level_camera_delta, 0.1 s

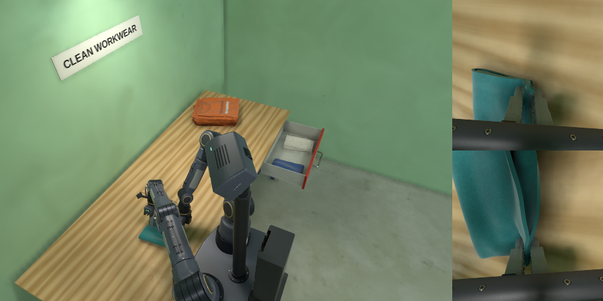R -248 1366 842, -16 91 -37, 34 41 85, 8. L -408 1365 904, -15 91 -38, 34 41 85, 13. Base. Camera 2184, 0 68 73, 100 1 0

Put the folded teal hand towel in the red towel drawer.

R500496497502499498497 L498497495502499499494 B500500500
